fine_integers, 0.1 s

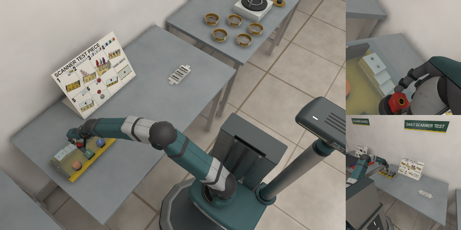R 260 -661 98, 0 0 -100, 27 -96 0, 12, tips 4 27 125, 24 66 126, 6 43 70. Base. Camera 479 13 1301, -45 -29 -85, -61 79 5
25980,-66096,9818,31115,4223,19,1231,432,2727,12517,2376,6578,12595,644,4338,7042,0,0,0

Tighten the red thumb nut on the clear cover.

25880,-66129,9813,31123,4220,23,0,1633,3827,12217,1676,5578,12295,641,4337,7052,-8,0,-2
